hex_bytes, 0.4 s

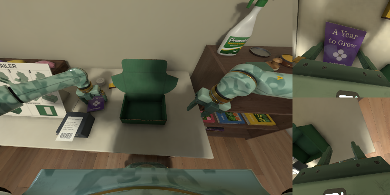R 232 406 212, -21 98 2, 90 20 -38, 60. L -319 520 346, 0 100 0, 98 0 18, 110. Base. Head 0 54. Camera 1315, 0 81 58, 100 0 0

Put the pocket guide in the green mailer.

80080080080080080073B7FF7FE7EE7FE7F97FB29E800800800800800
